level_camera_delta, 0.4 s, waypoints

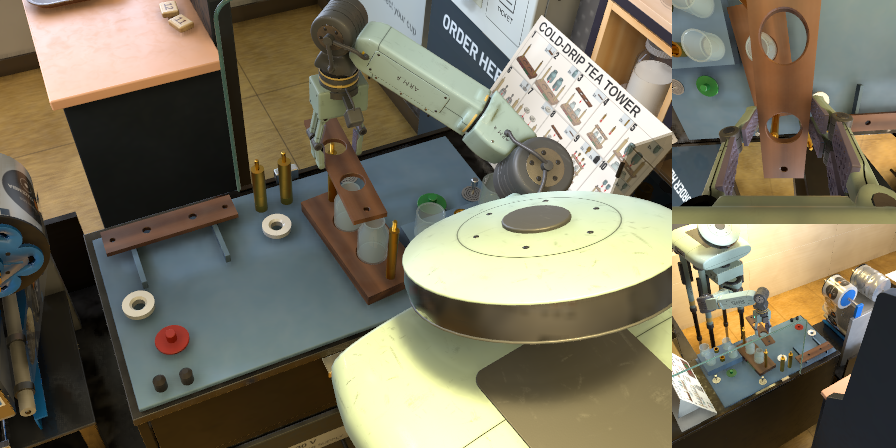R 4 862 956, -1 100 0, -94 -1 -33, 57. Base. Camera 1111, 0 74 67, 100 0 0

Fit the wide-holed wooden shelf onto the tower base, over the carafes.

R529535513501482499492 B500500500
